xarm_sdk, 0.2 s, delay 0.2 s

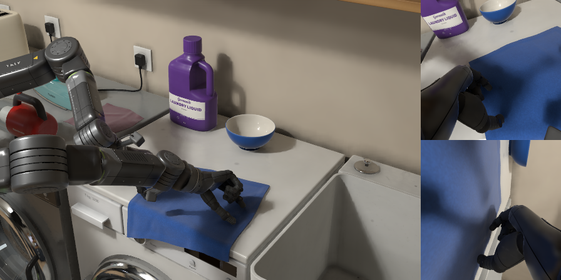R 764 -140 868, 63 -40 -67, 54 84 0, 34, tips 15 13 124, 15 80 125, 6 44 74, -10 40 66, -21 39 59. L 571 -12 871, 30 -20 -93, -54 -84 1, 33, tips 15 -13 124, 15 -80 125, 6 -43 75, -10 -40 66, -21 -39 59. Camera 531 -1107 1615, 15 86 -49, 99 -17 1
right.set_servo_cartesian([764.4, -140.0, 868.1, 179.8, 47.9, 147.1])
right.set_gripper_position(297)
right.move_thumb(15.2, 13.0, 124.5)
right.move_index(15.3, 79.7, 125.2)
right.move_middle(6.1, 43.6, 74.3)
right.move_ring(-9.7, 40.4, 66.0)
right.move_little(-21.5, 39.5, 59.4)
left.set_servo_cartesian([570.7, -12.2, 871.3, 179.7, -21.0, -32.4])
left.set_gripper_position(295)
left.move_thumb(15.0, -13.3, 124.2)
left.move_index(15.1, -80.1, 125.3)
left.move_middle(6.2, -43.3, 74.6)
left.move_ring(-10.4, -40.2, 66.0)
left.move_little(-21.1, -39.0, 59.4)

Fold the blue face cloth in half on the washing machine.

right.set_servo_cartesian([764.2, -139.4, 861.9, 179.7, 48.0, 147.1])
right.set_gripper_position(301)
right.move_thumb(15.2, 12.2, 124.3)
right.move_index(15.1, 80.8, 125.2)
right.move_middle(6.1, 43.2, 74.6)
right.move_ring(-10.5, 40.4, 66.1)
right.move_little(-21.1, 39.7, 59.6)
left.set_servo_cartesian([571.5, -12.9, 866.3, 179.7, -21.0, -32.4])
left.move_thumb(15.1, -13.4, 124.2)
left.move_index(15.0, -80.8, 125.3)
left.move_middle(6.2, -43.3, 74.9)
left.move_ring(-10.5, -40.3, 66.0)
left.move_little(-21.6, -38.9, 59.5)
